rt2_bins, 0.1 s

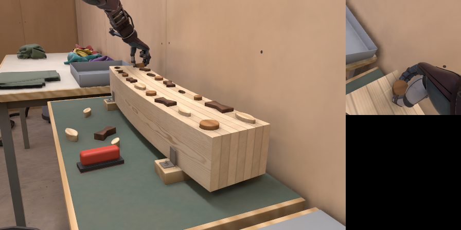R 657 -219 919, 0 -1 -100, 93 -37 0, 35, tips 14 14 105, 20 62 106, 6 62 105, -9 35 49, -19 34 44. Base. Camera -438 -1009 1126, 83 47 -31, 50 -87 1

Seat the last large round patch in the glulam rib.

0 128 128 129 128 128 128 137 128 126 128 128 130 128 128 130 128 128 128 128 128 128 128 128 128 128
